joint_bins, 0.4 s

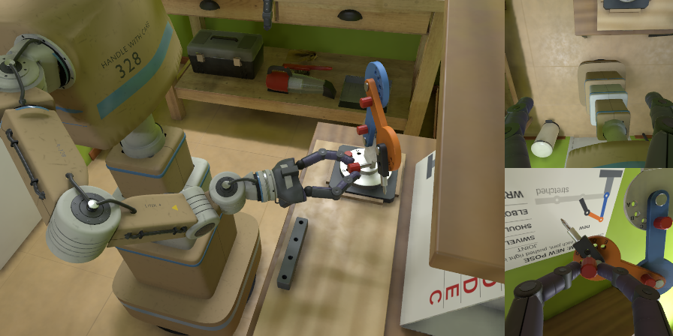R joints 70 43 -109 94 38 -20 -8, 603 -170 194, 88 47 -1, -46 87 18, 16, tips 0 -16 146, 0 16 147. L joints 149 -4 -129 74 -73 66 -114, 392 119 363, 0 0 -100, 0 -100 0, 126, tips 0 75 146, 0 -74 147. Torso joints 526. Base. Camera 633 -709 788, -26 62 -74, 95 29 -9

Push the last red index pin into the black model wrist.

129 120 131 116 122 130 133 0 128 134 125 128 119 124 128 128 128 128 128 128 128 255 128 128 128 128 128 128 128 128 128 128
